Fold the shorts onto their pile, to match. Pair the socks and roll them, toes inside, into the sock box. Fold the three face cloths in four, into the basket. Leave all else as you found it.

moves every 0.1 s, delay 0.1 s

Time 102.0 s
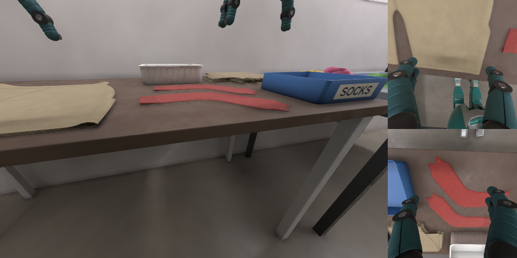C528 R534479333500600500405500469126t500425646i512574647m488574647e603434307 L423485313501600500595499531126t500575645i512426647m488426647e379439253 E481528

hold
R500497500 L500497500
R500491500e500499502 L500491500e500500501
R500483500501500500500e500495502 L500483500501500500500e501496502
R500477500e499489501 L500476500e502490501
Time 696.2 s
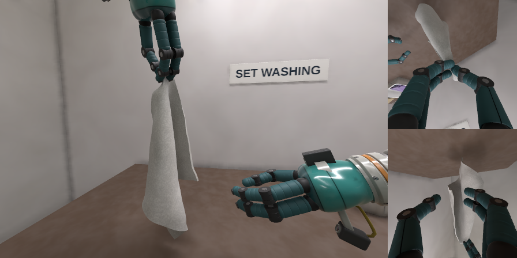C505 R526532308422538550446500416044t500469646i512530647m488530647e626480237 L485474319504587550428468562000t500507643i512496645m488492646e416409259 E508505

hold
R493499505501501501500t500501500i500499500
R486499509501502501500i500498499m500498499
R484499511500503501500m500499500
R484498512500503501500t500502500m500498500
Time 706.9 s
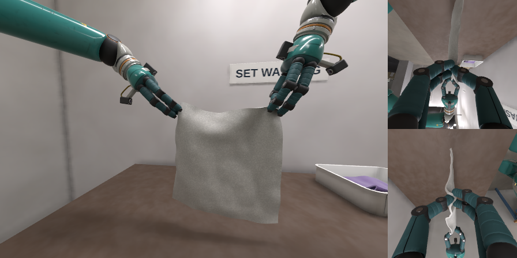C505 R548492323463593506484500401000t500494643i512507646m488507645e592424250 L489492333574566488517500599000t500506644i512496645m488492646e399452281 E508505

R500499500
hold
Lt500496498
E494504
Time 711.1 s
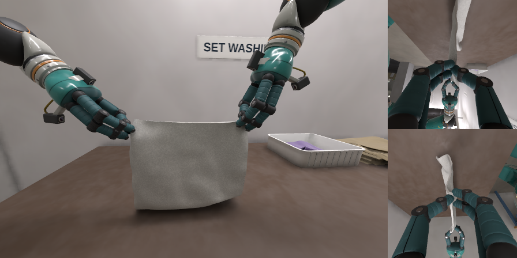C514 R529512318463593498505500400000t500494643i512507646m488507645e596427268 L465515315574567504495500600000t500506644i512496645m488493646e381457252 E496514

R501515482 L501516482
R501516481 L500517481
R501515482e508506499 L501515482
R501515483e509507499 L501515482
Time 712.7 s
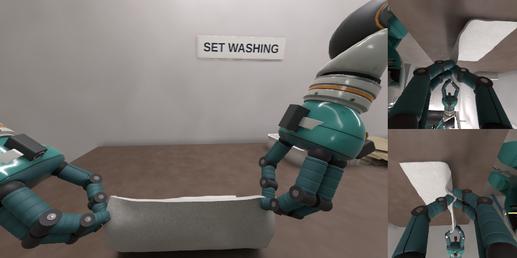C513 R530535290463593498505500400000t500494643i512507646m488507645e606435267 L467538287574567504495500600000t500506644i512496645m488493646e373462243 E496514

R500501500
hold
R500500500
hold
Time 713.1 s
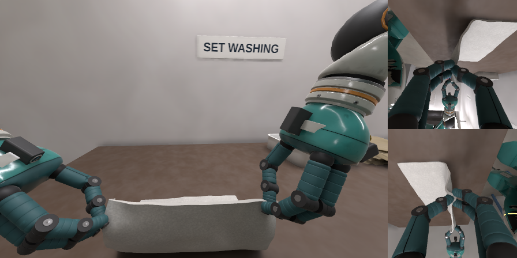C514 R530536290463593498505500400000t500494643i512507646m488507645e606435267 L467538287574567504495500600000t500506644i512496645m488493646e373462243 E496514

hold
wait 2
E500506
E500526
E500555
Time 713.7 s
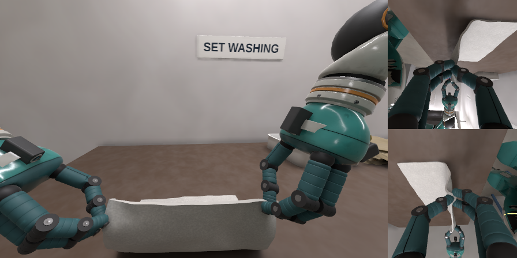C514 R530535290463593498505500400000t500494643i512507646m488507645e606435267 L467538287574567504495500600000t500506644i512496645m488493646e373462243 E496515

E500579
E500585
E500567
hold
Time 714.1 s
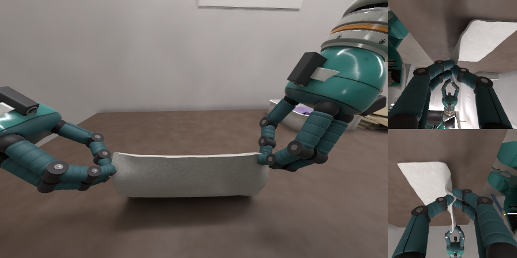C532 R531528291463593498505500400000t500494643i512507646m488507645e606428268 L467531289574567503496500600000t500506644i512496645m488493646e373454245 E496533

hold
hold
hold
hold
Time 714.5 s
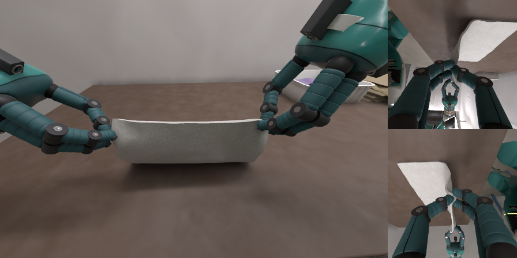C537 R531526292463593498504500400000t500494643i512507646m488507645e606426269 L467529290574567503496500600000t500506644i512496645m488493646e373452247 E496538

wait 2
R500501503 L500501502
R500502506 L500502505
R499503510 L499503509
R499504513 L499504513
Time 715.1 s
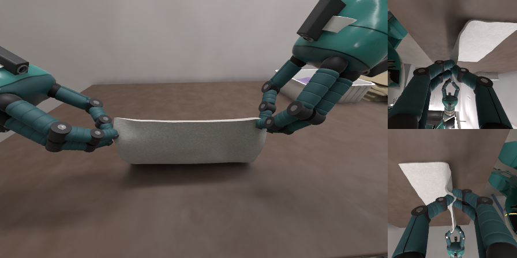C537 R531527295463593498504500400000t500494643i512507646m488507645e606427270 L467529292574567503496500600000t500506644i512496645m488493646e374453248 E496538

R498505516 L499505516
R499506518 L499506517
R499507519 L498506517
R499507519 L498506517
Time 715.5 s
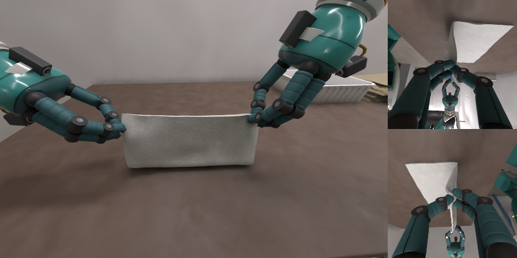C537 R530529302463593498505500400000t500494643i512507646m488507645e604431273 L467532299574567503496500600000t500506644i512496645m488493646e376457251 E496538

R499508519 L498508517
R498510519 L498509517
R498512520 L498511518
R499513521 L498512519
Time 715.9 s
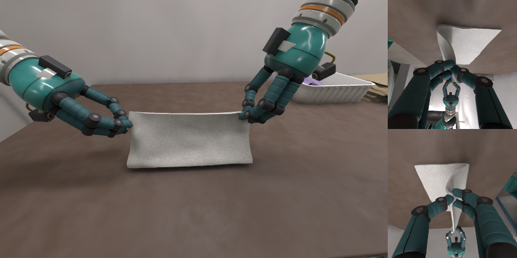C537 R529533311463593498505500400000t500494643i512507646m488507645e602436277 L466535306574567503496500600000t500506644i512496645m488493646e379461255 E496538

R499514519 L498512518
R499514518 L498513517
R499514517 L499513515
R499513515 L499512514
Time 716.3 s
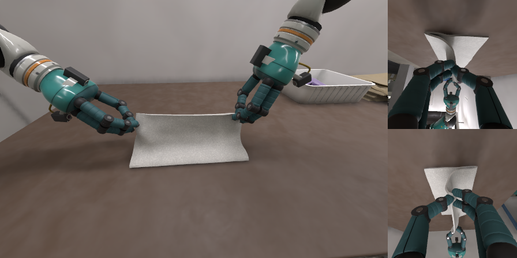C537 R529539319463593498505499400000t500494643i512507646m488507645e599443281 L465541314574567503496500600000t500506644i512496645m488493646e382466259 E496538

R499514513 L498512513
R499513513 L499512511
R499513512 L499511510
R499512510 L499511509
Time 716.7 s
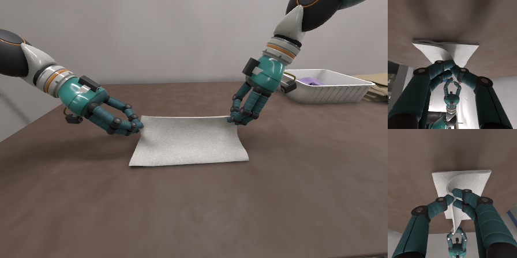C537 R529545324463593498505499400000t500494643i512507646m488507645e596449284 L465546319574567503496500600000t500506644i512496645m488493646e385471262 E496538

R499512509 L499510509
R500512508 L500510508
R500511508 L500510507
R500510507 L499509506
